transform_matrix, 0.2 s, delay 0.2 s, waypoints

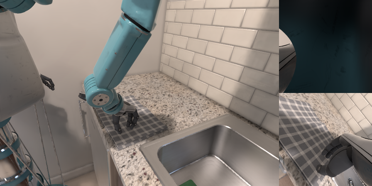R 157 -452 957, 0 0 -100, 91 -41 0, 31, tips 15 25 124, 21 70 125, 4 72 125. L 251 46 963, 14 -11 -98, -76 63 -18, 96, tips 15 12 123, 21 -106 124, 4 -106 125. Camera -243 -619 1324, 85 25 -46, 30 -95 5
right matrix: 0.415 0.910 0.002 0.157 0.910 -0.415 0.003 -0.452 0.004 0.001 -1.000 0.957; gripper: 0.031; thumb: 0.015 0.025 0.124; index: 0.021 0.070 0.125; middle: 0.004 0.072 0.125
left matrix: -0.642 -0.755 0.136 0.251 -0.767 0.632 -0.111 0.046 -0.002 -0.175 -0.985 0.963; gripper: 0.096; thumb: 0.015 0.012 0.123; index: 0.021 -0.106 0.124; middle: 0.004 -0.106 0.125

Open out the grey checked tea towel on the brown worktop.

right matrix: 0.568 0.823 0.003 0.129 0.823 -0.568 0.003 -0.461 0.004 0.001 -1.000 0.956; gripper: 0.037; thumb: 0.015 0.021 0.124; index: 0.021 0.073 0.125; middle: 0.004 0.073 0.125
left matrix: -0.641 -0.755 0.136 0.251 -0.767 0.632 -0.111 0.045 -0.002 -0.175 -0.985 0.963
